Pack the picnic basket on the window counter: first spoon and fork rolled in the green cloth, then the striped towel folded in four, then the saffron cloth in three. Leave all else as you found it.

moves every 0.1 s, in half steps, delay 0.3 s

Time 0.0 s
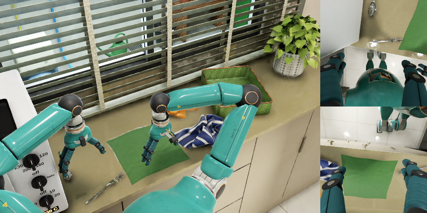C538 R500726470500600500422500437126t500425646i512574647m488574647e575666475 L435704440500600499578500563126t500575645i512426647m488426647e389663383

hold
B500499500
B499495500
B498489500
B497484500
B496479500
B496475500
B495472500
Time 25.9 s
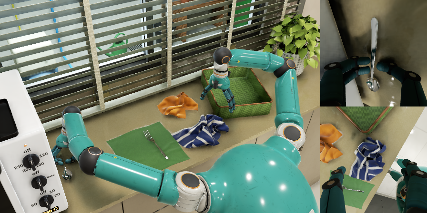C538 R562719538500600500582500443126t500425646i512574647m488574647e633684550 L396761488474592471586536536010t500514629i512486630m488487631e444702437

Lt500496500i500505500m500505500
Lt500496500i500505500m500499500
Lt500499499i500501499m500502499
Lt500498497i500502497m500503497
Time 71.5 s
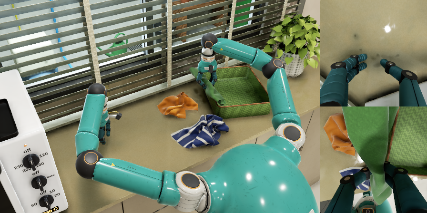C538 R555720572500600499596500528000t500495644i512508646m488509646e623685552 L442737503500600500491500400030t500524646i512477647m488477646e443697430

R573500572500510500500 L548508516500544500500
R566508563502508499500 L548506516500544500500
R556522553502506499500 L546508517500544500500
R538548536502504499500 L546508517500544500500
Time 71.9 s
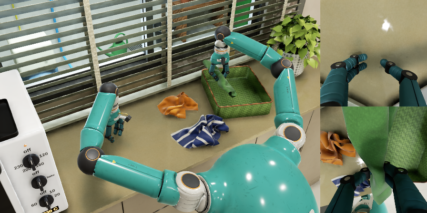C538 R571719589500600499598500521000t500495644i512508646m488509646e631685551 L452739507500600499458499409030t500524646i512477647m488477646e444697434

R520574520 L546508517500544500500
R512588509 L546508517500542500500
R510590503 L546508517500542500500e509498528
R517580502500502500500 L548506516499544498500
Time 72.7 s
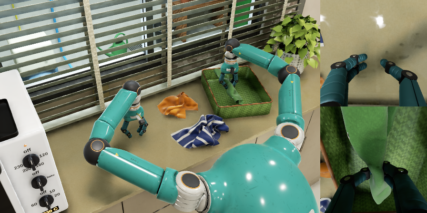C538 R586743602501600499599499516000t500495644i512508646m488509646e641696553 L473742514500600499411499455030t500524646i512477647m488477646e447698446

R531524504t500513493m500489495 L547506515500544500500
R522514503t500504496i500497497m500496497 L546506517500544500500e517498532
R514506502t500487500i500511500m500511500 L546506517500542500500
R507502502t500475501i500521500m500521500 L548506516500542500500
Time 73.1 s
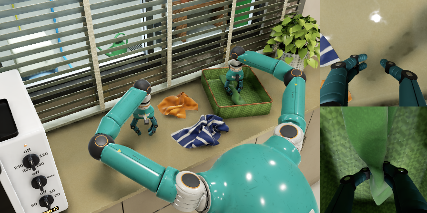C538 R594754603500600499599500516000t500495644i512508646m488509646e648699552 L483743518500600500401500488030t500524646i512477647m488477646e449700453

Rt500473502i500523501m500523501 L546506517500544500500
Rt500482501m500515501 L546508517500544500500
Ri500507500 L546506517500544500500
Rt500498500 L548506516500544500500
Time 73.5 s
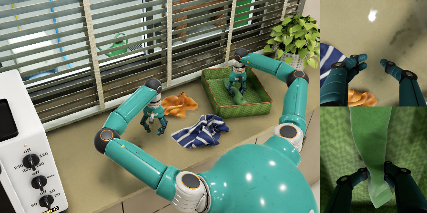C538 R598756603500600499599500516013t500486644i512516646m488516646e651700551 L494745521500600499402500521030t500524646i512477647m488477646e453700460

L548506516502544499500
L546506517502542499500
R499498498 L546508517500542500500e526500530
R499488498 L545506516500542500500
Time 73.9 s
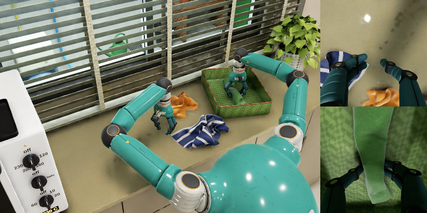C538 R597756604500600499599500516046t500468645i512531647m488530647e651700551 L504746525500600499415500553030t500524646i512477647m488477646e459702468

R500472500 L541506514500538500500
R496444501 L531504511500530500500
R493422501 L521502507500520500500
R493412498
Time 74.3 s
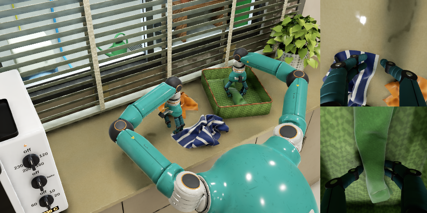C538 R597755603500600499599500516046t500468645i512531646m488530647e651700551 L515748529500600499437500577030t500524646i512477647m488477646e465703475

R493412498
R494432499e479474499 L500500500
R497456500500500500500e486478498
R498478501
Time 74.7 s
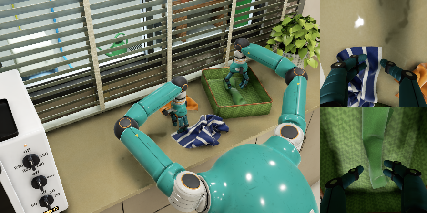C538 R597739603500600499599500516046t500468645i512531646m488530647e648696551 L520748530500600499450501586030t500524646i512477647m488477646e468704478

hold
hold
hold
L500508500
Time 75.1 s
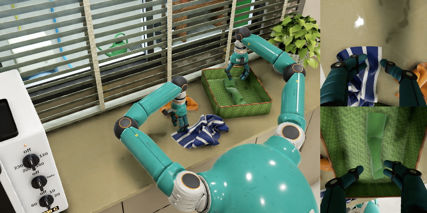C538 R596728603500600499599500516046t500468645i512531646m488530647e644691551 L520748530500600499449501586030t500524646i512477647m488477646e468703478

L500520500500496500500
L500532500500494500500
L501538502502494499500
L503536500
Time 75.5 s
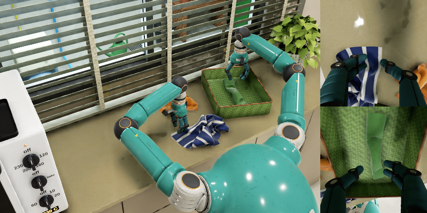C538 R596728603500600499599500516046t500468645i512531646m488530647e644691551 L520750530500600499449501586030t500524646i512477647m488477646e468704478

L500532500500498500500
L500522500
L500514500
hold
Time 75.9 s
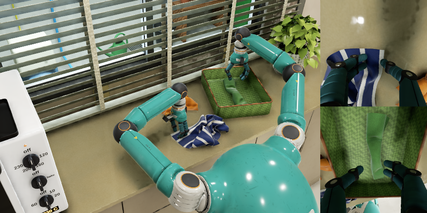C538 R596728603500600499599500516046t500468645i512531646m488530647e644691551 L520757531500600500446500584030t500524646i512477647m488477646e467708478

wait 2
Li500499501
L500508500
hold
L500506500t500496500i500503501m500504501
R500500500 Lt500495500i500504500m500504500
Lt500495500i500505500m500505500
Lt500495500i500505500m500505500
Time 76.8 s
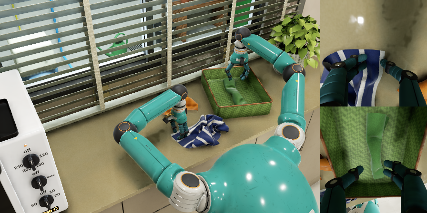C538 R596728603500600499599500516046t500468645i512531646m488530647e644691551 L520759531500600500446500584029t500524646i512477646m488477646e467709478

L499508498t500495500i500504500m500505500
Lt500495500i500504500m500505500
Lt500495500i500504500m500505500
Lt500496500i500504500m500505500
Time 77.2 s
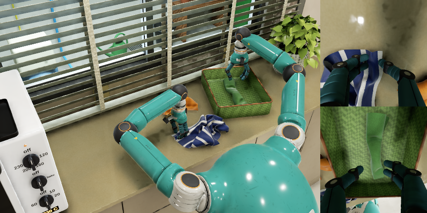C538 R596728603500600499599500516046t500468645i512531646m488530647e644691551 L520759531500600500446500584020t500519645i512482646m488481647e467709478

Lt500496500m500505500
Lt500496500i500504500m500505500
Lt500496500m500505500
Lt500496500i500504500m500505500
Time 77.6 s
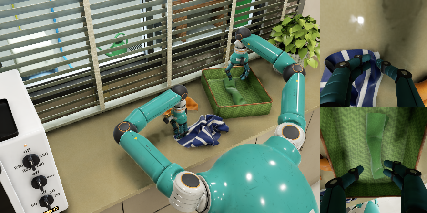C538 R596728603500600499599500516046t500468645i512531646m488530647e644691551 L520759531500600500446500584009t500513645i512486646m488487646e467709478

Lt500496500m500505500
Lt500496500i500503501m500505500
Lt500500501i500503501m500505500
Lt500501500i500504501m500506500
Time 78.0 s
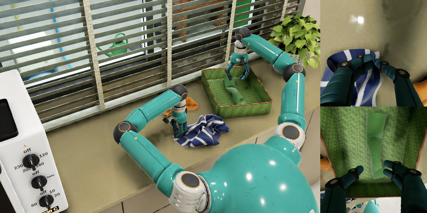C538 R596728603500600499599500516046t500468645i512531646m488530647e644691551 L520759530500600500446500584001t500509645i512490646m488492647e467709478

L498508501i500505500m500501500
Li500506499m500500499
Li500506499
L497506500t500495498i500502499m500505498
Lt500491497i500504498m500508498
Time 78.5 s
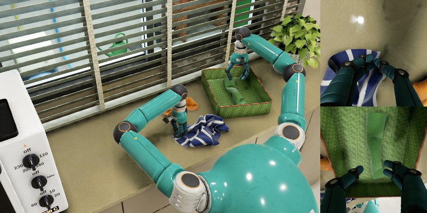C538 R596728603500600500599500516046t500468645i512531646m488530647e644691551 L520759530500600500446500584000t500511646i512494647m488495648e467709478

Lt500487494i500507496m500511496
L499508498
hold
hold
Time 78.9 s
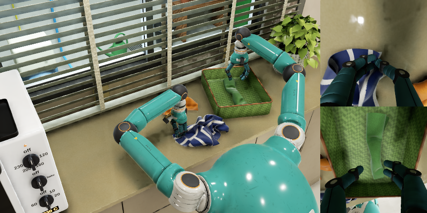C538 R596728603500600499599500516046t500468645i512531646m488530647e644691551 L520759531500600500446500584000t500510646i512496646m488496647e467709478

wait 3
R498496501t500505500i500495500m500495500 L498500501
R497488502 L497488500
R490482497t500505500m500495500 L496468498
R480478490500502500500t500505500i500495500m500496500 L494446495
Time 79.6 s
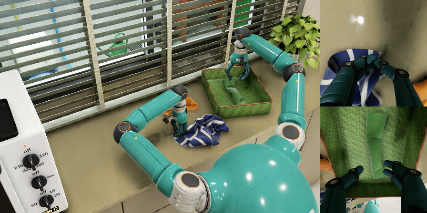C538 R596728603500600499599500516046t500468645i512531646m488530647e644691551 L520759531500600500446500584000t500510646i512496646m488496647e467709478

R463480481500506500500t500503500i500498500 L487428487500502500500
R447488470500510500500t500508498i500494499m500494499 L480416480
R438492462500512500500t500502500i500499500m500498500 L473408475500504500500e490430467
R433494459500512500500t500507498i500494499m500494498 L472406474e494412459
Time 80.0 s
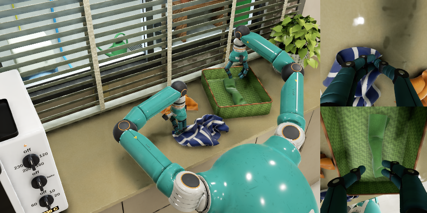C538 R594725602500600499599500515035t500473645i512526646m488525647e642690551 L519752530500600500446500584000t500508645i512496646m488499646e467706478

R430496455500512500500t500498501i500501500m500501500 L470406470503504500500e491428456
R428498452500514500500 L466412469504504499500e488438449
R422502449500516500500t500496501i500502501m500503501 L456420463509502498500e476448433
R420506446500516500500 L449426456515500496500e466464423
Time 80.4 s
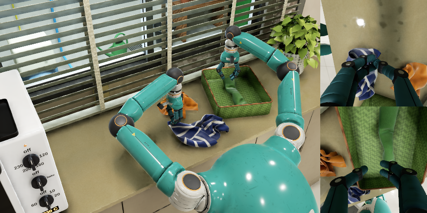C538 R581722595500600500600500507026t500478645i512522646m488521646e637688552 L514732525500600500447500585000t500507644i512496646m488501644e465692471

R419510441500516500500 L445430452519500495500
R418514440500516500500e453492498 L442434451522500496500
R416514441498516501500e446490496 L442436451522500496500
R418512440498518501500 L441434450521500494500
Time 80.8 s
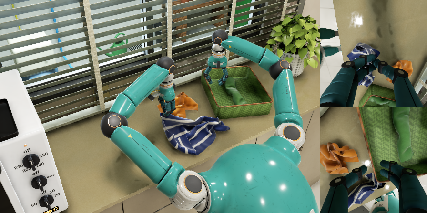C538 R564723583500600500600500495029t500476645i512523647m488522646e628687552 L505714517502600507449495586000t500506644i512496646m488501644e460681457

R418512440500518500500 L441434450521500494500
R418512440500516500500 L442436451522500496500
R420512443500516500500 L445440454522500496500
R428510447500516500500 L449444456519500495500e491504436
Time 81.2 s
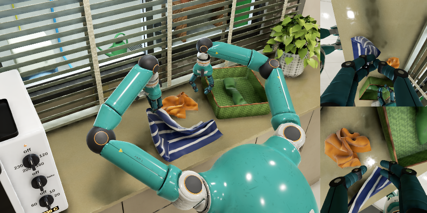C538 R546726570500600500598500482030t500476645i512523647m488522646e616685552 L492699507506597524448482584000t500506644i512495646m488501644e452680439

R445508459500512503500 L462458467513500497500e496500452
R465506474500506503500 L477472480509500498500
R484504489 L489486493
R496502498500502500500
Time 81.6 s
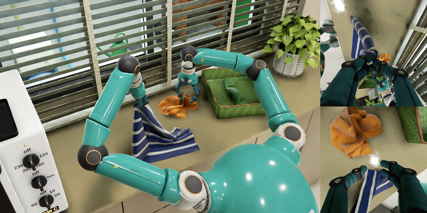C538 R529728557501600500595499470030t500476645i512523647m488522646e601685549 L479686497510591540448471580000t500506644i512495646m488501645e448681423

L500500500500500500500
hold
hold
hold
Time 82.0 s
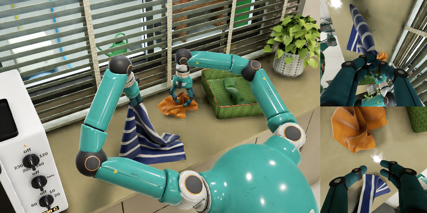C538 R524729553500600499594500467030t500476645i512523647m488522646e598684548 L476682494511590543447468579000t500506644i512495646m488501645e448682419

hold
hold
hold
hold
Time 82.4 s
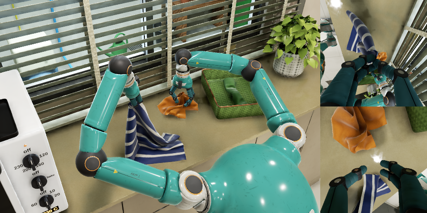C538 R524729553500600500594500467030t500476645i512523647m488522646e598684548 L476682494511589543447468579000t500506644i512495646m488501645e448682419

hold
hold
hold
hold
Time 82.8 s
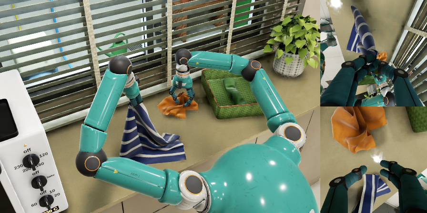C538 R524729553500600500594500467030t500476645i512523647m488522646e598684548 L476682494511590543447468579000t500506644i512495646m488501645e448682419

hold
hold
hold
hold
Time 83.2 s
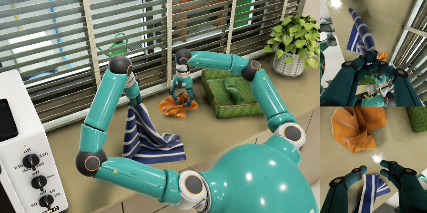C538 R524729553500600500594500467030t500476645i512523647m488522646e598684548 L476682494511590543447468579000t500506644i512495646m488501645e448682419

hold
hold
hold
hold
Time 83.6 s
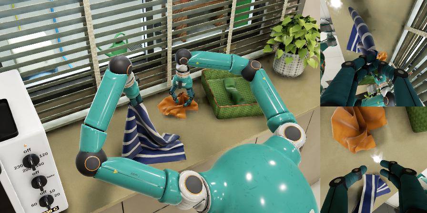C538 R524729553500600500594500467030t500476645i512523647m488522646e598684548 L476682494511590543447468579000t500506644i512495646m488501645e448682419

hold
hold
hold
hold
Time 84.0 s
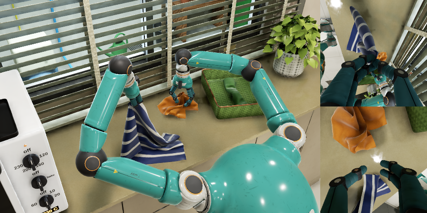C538 R524729553500600500594500467030t500476645i512523647m488522646e598684548 L476682494511590543447468579000t500506644i512495646m488501645e448682419

hold
hold
hold
hold
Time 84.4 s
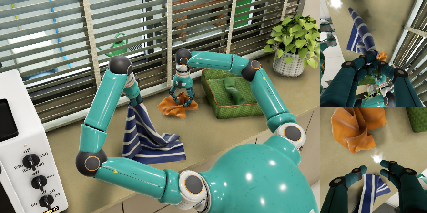C538 R524729553500600500594500467030t500476645i512523647m488522646e598684548 L476682494511590543447468579000t500506644i512495646m488501645e448682419

hold
hold
hold
hold
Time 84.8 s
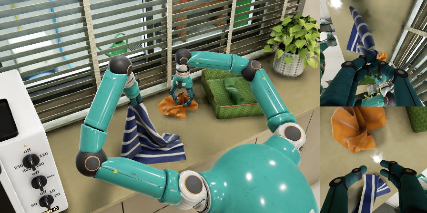C538 R524729553500600500594500467030t500476645i512523647m488522646e598684548 L476682494511590543447468579000t500506644i512495647m488501645e448682419

hold
hold
hold
hold
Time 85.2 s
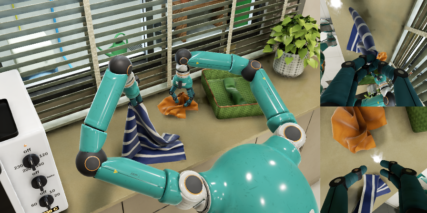C538 R524729553500600500594500467030t500476645i512523647m488522646e598684548 L476682494511590543447468579000t500506644i512495647m488501645e448682419

hold
hold
hold
hold
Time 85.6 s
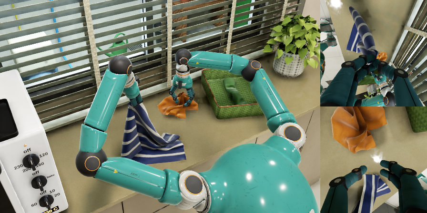C538 R524729553500600500594500467030t500476645i512523647m488522646e598684548 L476682494511590543447468579000t500506644i512495647m488501645e448682419

hold
hold
hold
hold
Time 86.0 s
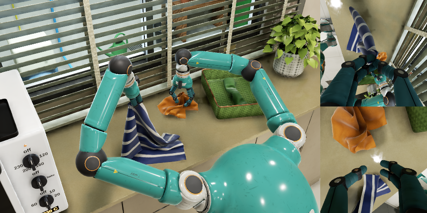C538 R524729553500600500594500467030t500476645i512523647m488522646e598684548 L476682494511590543447468579000t500506644i512495647m488501645e448682419

hold
hold
hold
hold
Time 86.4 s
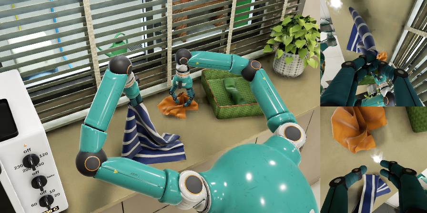C538 R524729553500600500594500467030t500476645i512523647m488522646e598684548 L476682494511590543447468579000t500506644i512495647m488501645e448682419

hold
hold
hold
hold
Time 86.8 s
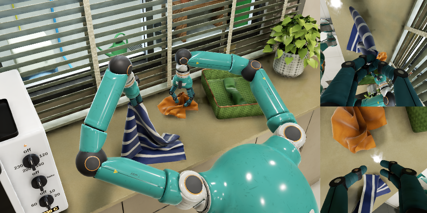C538 R524729553500600500594500467030t500476645i512523647m488522646e598684548 L476682494511590543447468579000t500506644i512495647m488501645e448682419

hold
hold
hold
hold
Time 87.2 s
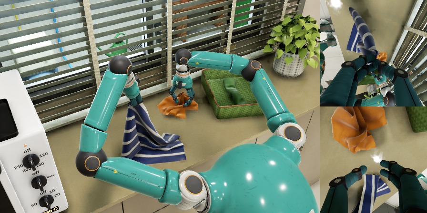C538 R524729553500600500594500467030t500476645i512523647m488522646e598684548 L476682494511590543447468579000t500506644i512495647m488501645e448682419

hold
hold
hold
hold
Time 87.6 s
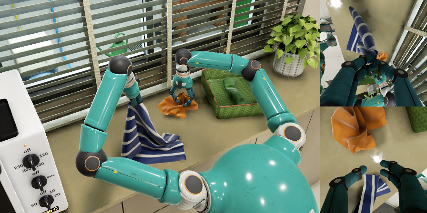C538 R524729553500600500594500467030t500476645i512523647m488522646e598684548 L476682494511590543447468579000t500506644i512495647m488501645e448682419

hold
hold
hold
hold
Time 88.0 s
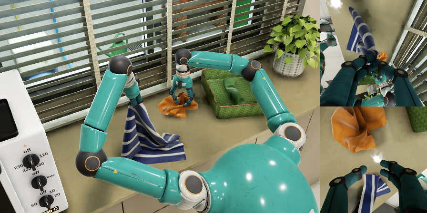C538 R524729553500600500594500467030t500476645i512523647m488522646e598684548 L476682494511590543447468579000t500506644i512495647m488501645e448682419

hold
hold
hold
hold
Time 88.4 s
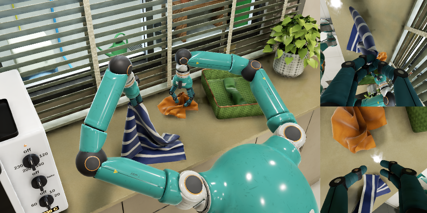C538 R524729553500600500594500467030t500476645i512523647m488522646e598684548 L476682494511590543447468579000t500506644i512495647m488501645e448682419

hold
hold
hold
hold
